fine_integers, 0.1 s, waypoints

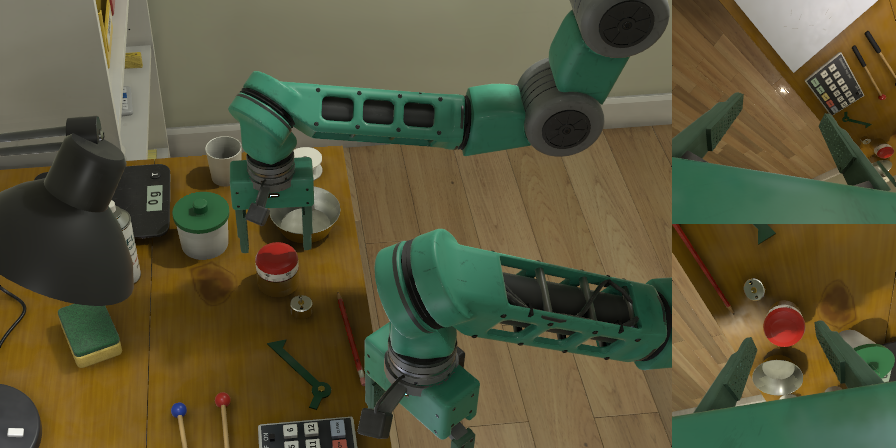R 298 -473 84, 0 0 -100, 80 -60 0, 78. L 476 -4 253, 0 0 -100, 0 -100 0, 104. Base. Camera 969 463 1205, -47 -56 -69, -76 65 -1
29793,-47261,8449,28087,14039,7,7802,47619,-366,25311,31413,5,0,10400,0,0,0

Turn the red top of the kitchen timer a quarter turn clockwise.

29800,-47361,8506,28113,14107,-23,7802,47615,-355,25343,31413,3,1,10400,3,25,-4
